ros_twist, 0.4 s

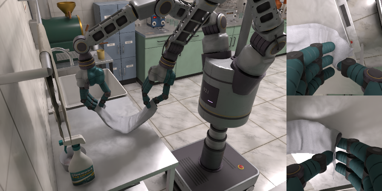R 853 -145 1045, -11 5 -99, 92 -38 -12, 0, tips 0 -15 230, 37 12 233, 0 14 234, -37 13 234. L 572 -34 1047, 31 -12 -94, -87 36 -33, 0, tips 0 14 231, 37 -10 234, 0 -14 235, -37 -11 234. Camera 1034 856 1695, -36 -78 -52, -91 42 0

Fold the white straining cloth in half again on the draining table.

right_twist: {linear: {x: -0.048, y: -0.004, z: 0.004}, angular: {x: 0.03, y: 0.06, z: -0.57}}
right_gripper: {position: 0.000}
right_thumb: {thumb_x: 0.000, thumb_y: 0.000, thumb_z: 0.000}
right_index: {index_x: 0.000, index_y: 0.000, index_z: 0.000}
right_middle: {middle_x: 0.000, middle_y: 0.000, middle_z: 0.000}
right_ring: {ring_x: 0.000, ring_y: 0.000, ring_z: 0.000}
left_twist: {linear: {x: 0.048, y: 0.155, z: 0.004}, angular: {x: 0.02, y: 0.02, z: -0.60}}
left_gripper: {position: 0.000}
left_thumb: {thumb_x: 0.000, thumb_y: 0.000, thumb_z: 0.000}
left_index: {index_x: 0.000, index_y: 0.002, index_z: 0.000}
left_middle: {middle_x: 0.000, middle_y: 0.000, middle_z: 0.000}
left_ring: {ring_x: 0.000, ring_y: 0.002, ring_z: 0.000}
